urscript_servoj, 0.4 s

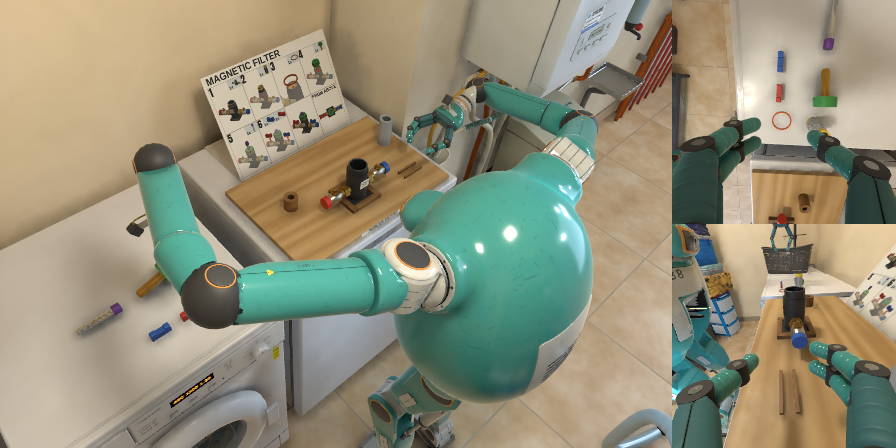R joints 24 70 -21 88 142 -77 0, 405 -282 118, 1 94 -34, 100 -1 0, 54, tips 0 -36 146, 12 35 147, -12 35 147. L joints 101 95 -89 95 -73 89 19, 422 454 221, 0 0 -100, 100 0 0, 50, tips 0 34 145, 12 -33 147, -12 -33 147. Torso joints 486. Base. Camera -291 711 1116, 47 -46 -75, -66 -75 4
servoj([0.4177, 1.2266, -0.3582, 1.5311, 2.4791, -1.3396, -0.0012]) # right
rq_move(145) # right
set_thumb([0.000, -0.036, 0.146]) # right
set_index([0.012, 0.035, 0.147]) # right
set_middle([-0.012, 0.035, 0.147]) # right
servoj([1.7602, 1.6642, -1.5593, 1.6531, -1.2663, 1.5511, 0.3397]) # left
rq_move(154) # left
set_thumb([0.000, 0.034, 0.145]) # left
set_index([0.012, -0.033, 0.147]) # left
set_middle([-0.012, -0.033, 0.147]) # left
set_torso([0.486])
set_base([0.000, 0.000, 0.0000])

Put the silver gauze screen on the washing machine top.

halt
